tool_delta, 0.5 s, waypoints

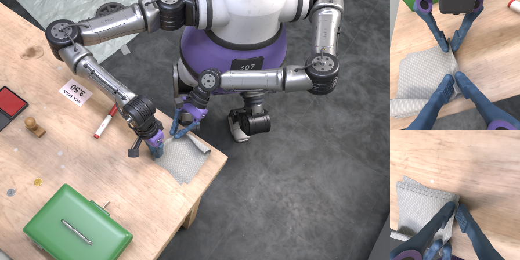R -54 1088 437, 20 96 -18, -73 27 63, 4. L 6 1085 502, -48 67 -56, -76 1 65, 3. Camera 1108, 6 90 43, 100 -6 0

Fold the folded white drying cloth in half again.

R501503503499500500498 L500501501500500500502
